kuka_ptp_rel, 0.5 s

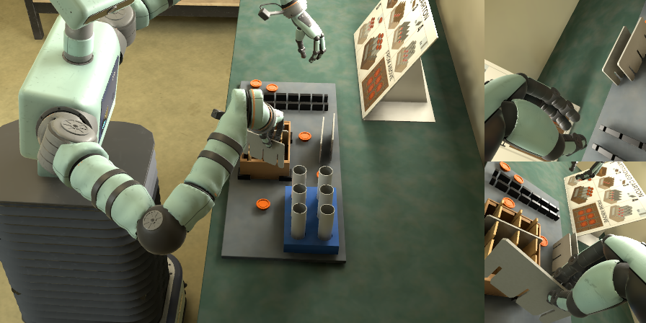R joints 79 63 -39 110 115 -85 30, 517 -113 165, 3 5 -100, 52 85 6, 0, tips 13 33 104, 20 44 105, 6 45 105. L joints 93 74 -60 97 110 -77 41, 600 216 173, 0 0 -100, -88 47 0, 13, tips 12 -26 105, 20 -51 105, 6 -52 106. Torso joints 171. Base. Camera 544 -1227 1146, -6 73 -68, 100 7 -2

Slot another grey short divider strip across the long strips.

R: PTP_REL {A1 2.88, A2 -7.74, A3 0.31, A4 -10.78, A5 13.35, A6 -6.76, A7 -19.93}
L: GRIP(13.3)
